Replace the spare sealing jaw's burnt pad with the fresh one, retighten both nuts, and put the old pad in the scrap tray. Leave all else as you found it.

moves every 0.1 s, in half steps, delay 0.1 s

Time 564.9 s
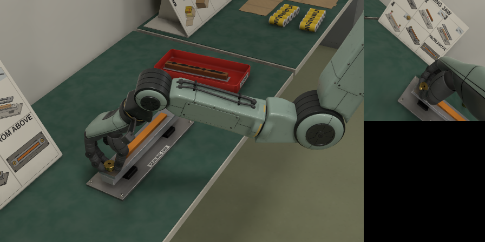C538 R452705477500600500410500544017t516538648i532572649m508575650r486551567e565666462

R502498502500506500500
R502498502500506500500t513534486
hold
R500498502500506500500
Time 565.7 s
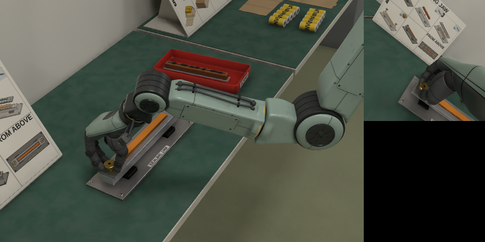C538 R452705477500600500413500549017t517538648i531573649m508575649r486551567e565666462

R500498502500508500500
R500498502500510500500
R500498502500512500500t514534486
R500498502500514498500
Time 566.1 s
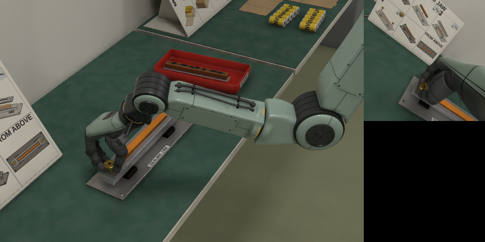C538 R452705477500600500416500554017t517538648i531573649m508575649r486551567e565666461

R500498502500514498500
R502498502500512500500
R502498502500512500500
R500500500500512500500t515534486i496484494
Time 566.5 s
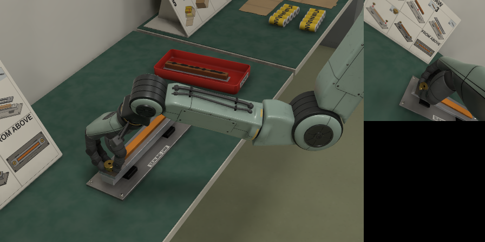C538 R452705477500600500420500560017t517538648i531573649m508575649r486551567e564665461

R500500500500510500500
R500498500500508500500
hold
R502500502500506500500
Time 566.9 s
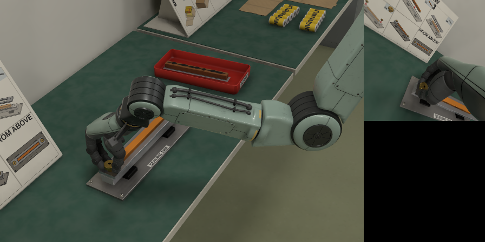C538 R452705477500600500423500564017t519538648i530573649m508575649r486551567e563665460

R502500502500508500500
hold
R502498502500506500500
R502498502500506500500
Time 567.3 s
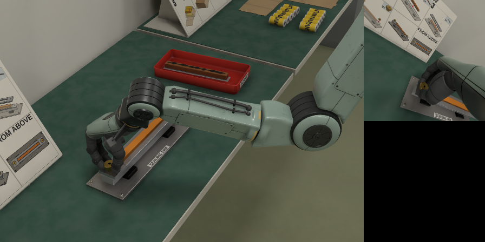C538 R452705477500600500425500566017t519538648i530573650m508575649r486551567e563665460

R500498502500506500500
R502498502500506498500
R502498502500506500500
R500498502500508500500
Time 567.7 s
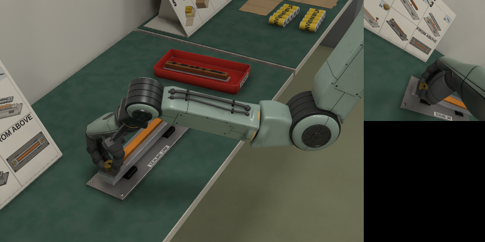C538 R452705477500600500427500568018t520538648i530573650m508575649r486551567e562665460

R502498502500510500500
R502498502500512500500
R502498502500514500500
R504498504502514498500t502530487m499482491
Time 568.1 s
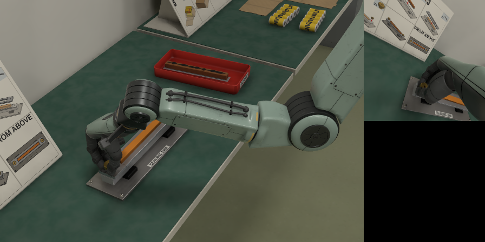C538 R451705477499600500432500573002t536551644i529570649m508574649r486551567e561664459

R510498503500512498500t489518492i499488495m500485493
R514498497500512500500t488508497i499487495m500486494
R514498497500512500500i499488496
R514498499500510498500t489509497m499485494
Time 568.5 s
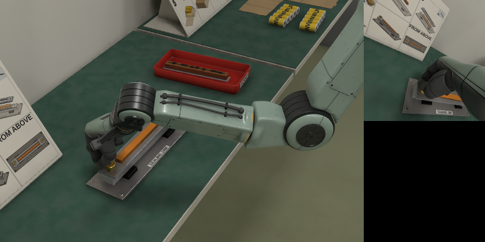C538 R451705477499600500438499579000t536562640i530568648m508572649r486551567e559663458

R512498499500508498500t488507497m499485494
R514498499500508498500t488505499i499489497m499487495
R514500499t487501500i499491497m499488495
Rt487498502i499493498m499490496
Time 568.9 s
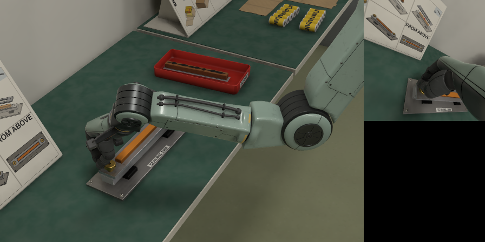C538 R450705477499600500442499582000t535561641i530567649m509571650r486551567e558663458

Rt486494503i499496499m499492497
Rt486491504i500497499m499494497
R514502497t490489505i500497499m499494498
R514500497t490486505i500500499m500497498r500499503
R514496497t489483506i500502500m500498499r500499506
R514492497t489476507i501507500m500503499r500496509
R514492497t485479507i501503501m500500499r500497508
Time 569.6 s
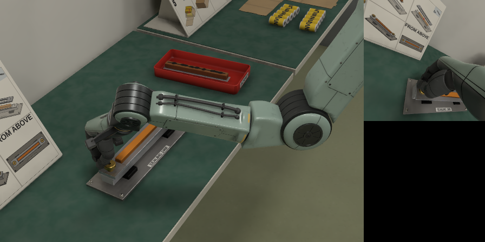C538 R450704477499600500442499582000t535558643i530570649m508573650r486550572e557662458

Rt482475506i501505500m500503499r500499506
R508504501t483476503i500506501m500506500
Rt484477500i500510500m500511500r500501502
Rt496488499i500511500m500511500
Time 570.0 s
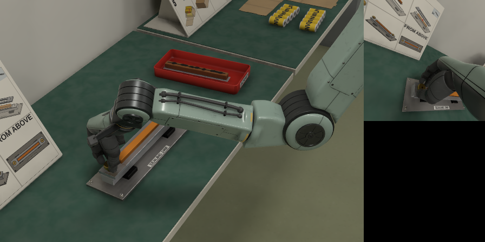C538 R452703477500600500443500582030t517528650i531577650m508578650r486548579e558663458

Rt503500499i500507500m500506500
Rt506506500
Rm500499500
hold
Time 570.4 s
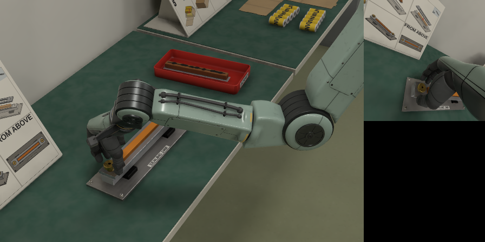C538 R452703477500600500442500582042t518525649i531586650m508586650r486549580e558663458

Rt501501500
hold
hold
R500500500500496500500
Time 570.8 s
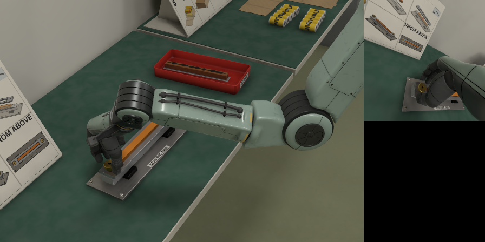C538 R452703477500600500442500582040t519527649i531586650m508586650r486549580e558663458

R500500500500492500500i500499500
R502500500500486500500
R502500502500478500500
R500500502500472500500
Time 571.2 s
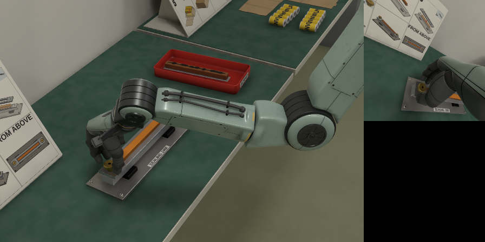C538 R452703477501600500433500575040t519527649i531585650m508586650r486549580e560664459

R500500500500470502500
R500500500500470500500t500501500
R500500502500470500500
R500500500498468502500
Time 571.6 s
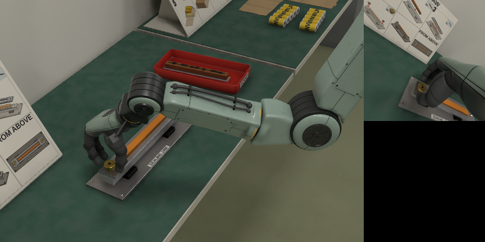C538 R452703477500600501418500557039t519527649i531585650m508586650r486549580e563665461

R502502500498468500500i500499500m500499500
R500500502500470500500
R498500502500470502500
R500502502498468500500
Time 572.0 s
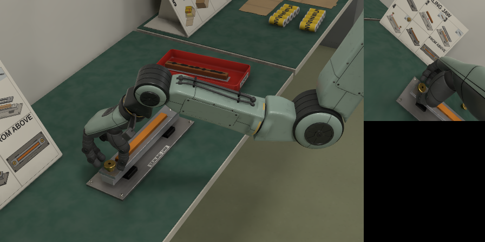C538 R452704477500600501407500536038t519527649i531584650m508585650r486549580e565666463

R502504500500468500500
R502506500500470500500t500501500
R502506500498470500500
R500504502498472500500
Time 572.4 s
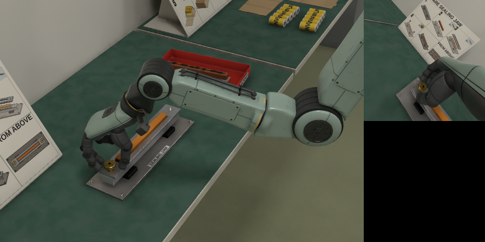C538 R453705477500600500401500512038t519528649i531584650m508585650r486549580e566666466

R500504500500476500500m500499500
R500502500500484500500
R500500500500490500500
hold
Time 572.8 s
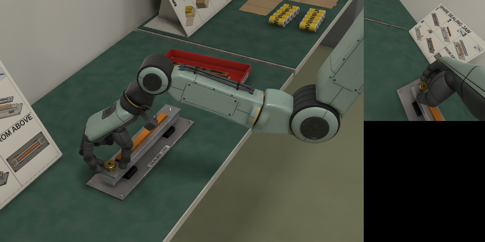C538 R452705477500600501400500498037t519528649i531584650m508584650r486549580e565666467

hold
R500502500498500500500t500502500i500498500m500499500
hold
Rt501509498i499495499m500496499r500500498
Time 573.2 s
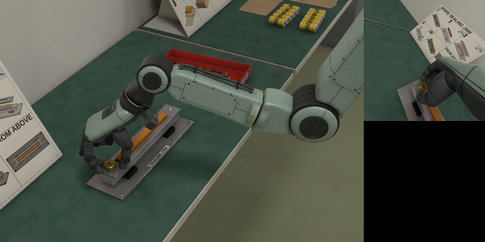C538 R452705477500600500400500497035t520529649i531583650m508583650r486549580e565666467

Rt500503500i500497500m500498500r500499500
Rt500504500i500495500m500495500
Rt499505501m500493501r500500501
Rt499503500i500495500m500496500
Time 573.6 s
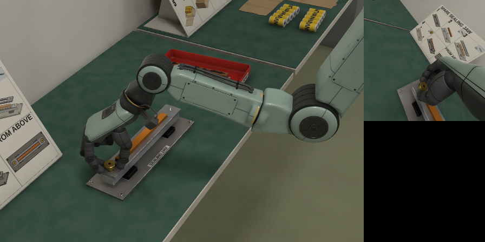C538 R452705477500600500400500497024t520535649i531578650m508578650r487548580e565666467

Rt500504500i500495500m500496500
Rt500502500i500499500m500499500
Rt501510497i499497498m500495498r500500498
Rt501518495i499493498m500492497r500500496
Rt502521493i499491497m500490496
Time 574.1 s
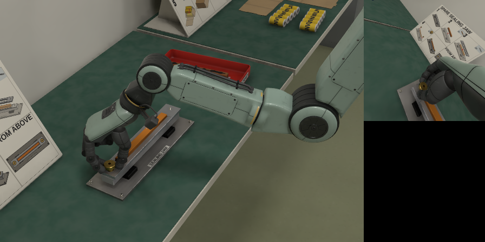C538 R453705477500600500400500498020t520537649i531576650m508575650r486548578e565666467

R500500500r500500496
Ri498490497r500500497
Rr500500497
Rr500501497
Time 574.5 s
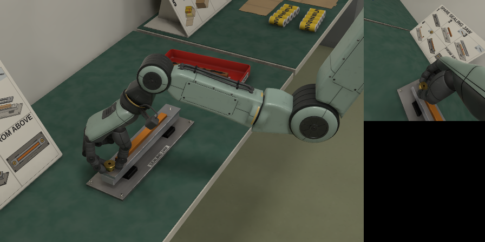C538 R453705477500600500400500498019t520538648i531576650m508575650r487548573e565666467

hold
Rr500501497
hold
Rr500501497
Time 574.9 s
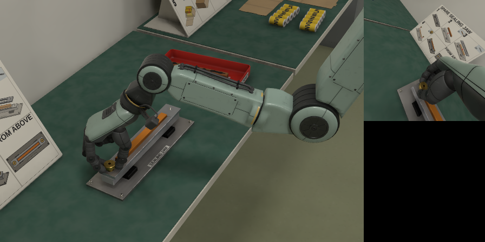C538 R453705477500600500400500498019t520538648i531576650m508575650r486550570e565666467

hold
R500500500500502500500
R500498500500504500500r500501499
R500498500500504500500
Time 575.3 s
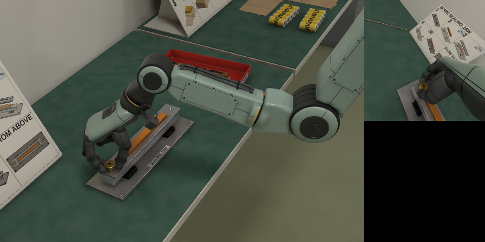C538 R453705477500600500400500499019t520538648i531576650m508575650r486551568e565666467

R500498500500506500500
R500498500500506500500
R500498500500506500500
R498498500500506500500
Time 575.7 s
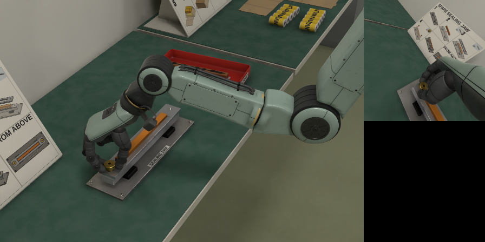C538 R453705477500600500400500503018t519538648i531575650m508575650r486551568e565666467

R498498500500506500500
R500498500500506500500
R500500500500506500500
R500500500500506500500
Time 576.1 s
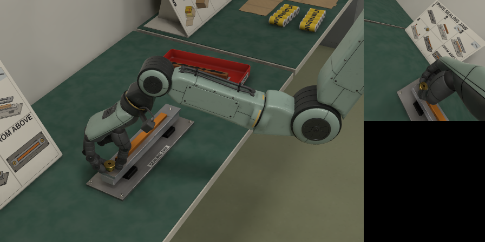C538 R452705477500600500400500508018t518537648i531575650m509575650r486551568e566666466

R500498500500506500500
R500498500500506500500
R500500500500508500500
R502500500502506500500
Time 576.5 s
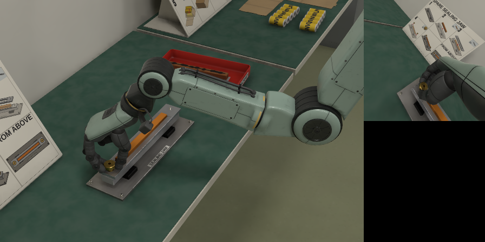C538 R452705477500600499401500513018t518537648i531574650m509575650r486551568e566666466

R502498502500504500500t505520494m499490496
hold
R500500502500502500500
hold
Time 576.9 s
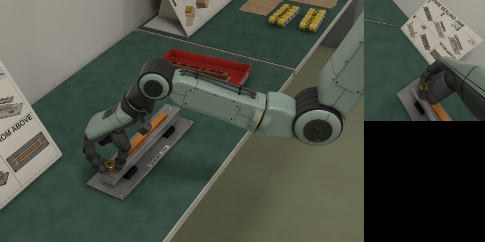C538 R452705477500600500401500514018t517537648i531574650m508575650r486551568e566666465

Rt506520494
hold
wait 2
R500500502500504500500
R500498502500506500500t507520494m499489496
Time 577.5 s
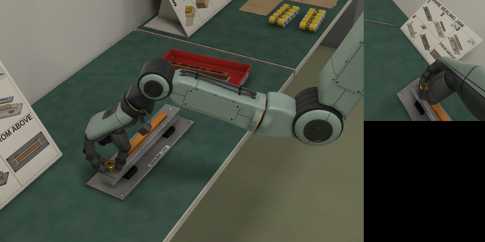C538 R452705477500600500401500515018t518537648i531574650m508575650r486551568e566666465

R500498502500506500500
R500498502500506500500
R500498502500508500500
R500498502500508500500
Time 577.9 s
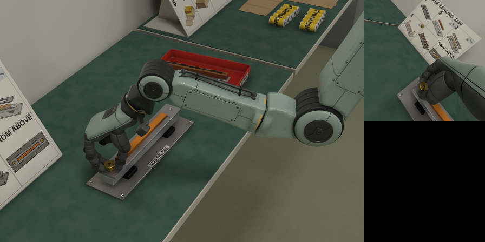C538 R452705477500600500402500519018t518537648i531574650m508575650r486551568e566666465

R500498500500508500500
R500498502500508500500
R500498502500508500500t508520494
R500498502502508500500
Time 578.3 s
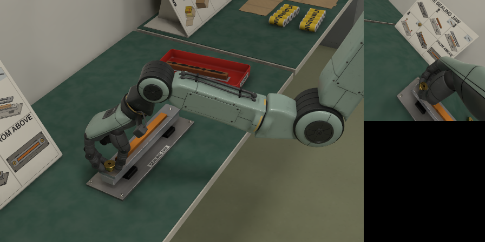C538 R452705477500600499403500524018t517537648i531574650m508575650r486551568e566666464

R500500500502508500500
R500500500500508500500
R500500500500506500500t509521494
R500500500500506500500
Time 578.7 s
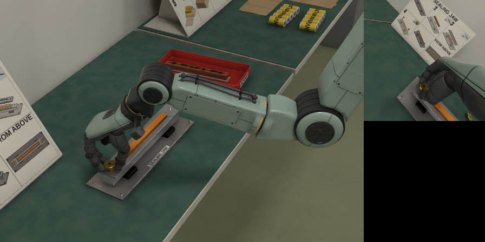C538 R452705477500600500404500529018t517537648i531574650m507575650r486551568e566666464

R500500500500506500500
R500500500500506500500
Rt510521494
hold
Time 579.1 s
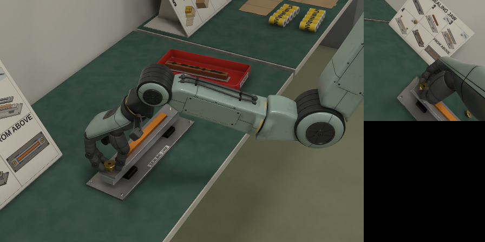C538 R452705477500600500405500531018t517538648i531574650m507575650r486551568e566666464

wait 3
Rt511521493
R500500502500504500500
R500500502500506500500
R500498502500508500500
R498498500500508500500
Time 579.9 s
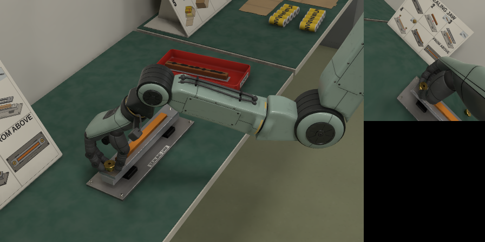C538 R453705477500600500406500534018t518538648i531575650m507574650r486551568e566666463

R498500500500508500500
R500498500500508500500t512521494
R500498500500508500500
R500500500500508500500
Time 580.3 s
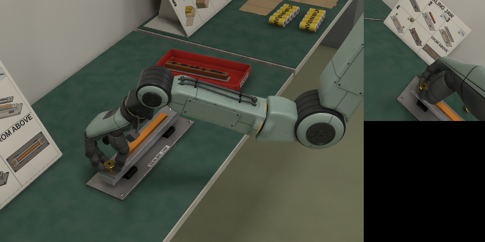C538 R452705477500600500408500538018t522538649i531574650m507574650r486551568e566666463

R500500502500508500500
R500498502500508500500t501519493i498491497
R500500502500508500500
R500500502500508500500
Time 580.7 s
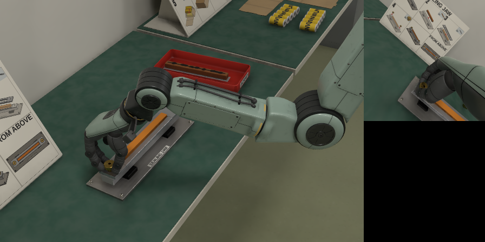C538 R452705477500600500410500543017t525538649i531574649m507575650r486551568e566666462

R500500502500508500500t500519494m500489495
R502500502500506500500
R502500502500506500500
hold
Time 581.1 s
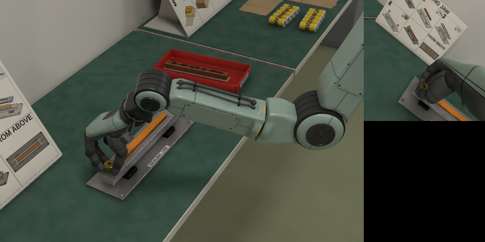C538 R452705477500600500412500547017t524538649i531573649m507575650r486551568e565666462

hold
hold
Rt500519494i498493498
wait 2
R502500504500502498500
R502500504500504498500t499519494
R502500504500506500500
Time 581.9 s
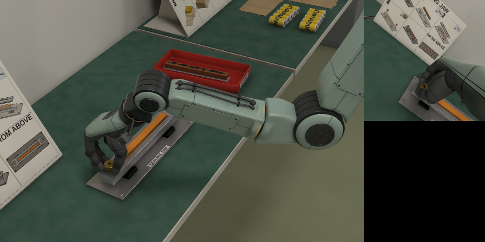C538 R452705477500600500412500548017t523538649i531574649m507575650r486551568e565666462

R502500504500506500500
R502500504502506500500
R502500504502508500500
R502500504500508500500
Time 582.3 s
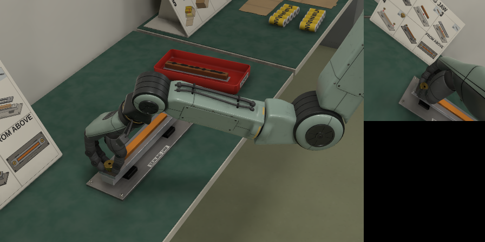C538 R452705476499600500415500552017t522538649i531573649m507575650r486551568e565666461

R502500504500508498500
R502500504500508498500t499519494
R502500504500506500500
R502500506500506500500
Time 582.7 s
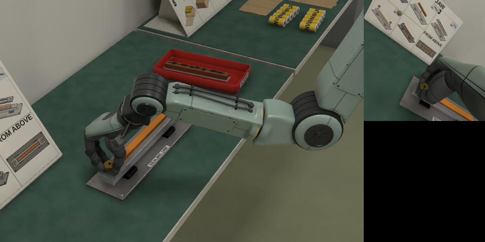C538 R452705476500600500417500556018t520538649i531573649m507576650r486551568e564666461

R502500506500508500500
R504500506500508500500
R504500506500508500500
hold
